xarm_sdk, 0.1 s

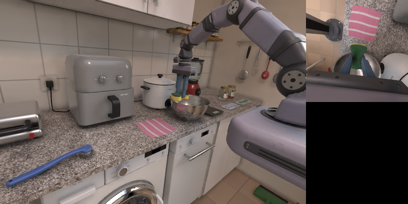R 553 -125 174, -1 0 -100, 100 3 -1, 33. Camera 2 533 389, 73 -61 -31, -62 -78 7
arm.set_servo_cartesian([553.1, -124.9, 173.5, -179.6, 0.1, 91.6])
arm.set_gripper_position(217)

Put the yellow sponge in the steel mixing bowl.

arm.set_servo_cartesian([560.4, -177.7, 173.5, -179.7, 0.3, 91.5])
arm.set_gripper_position(196)
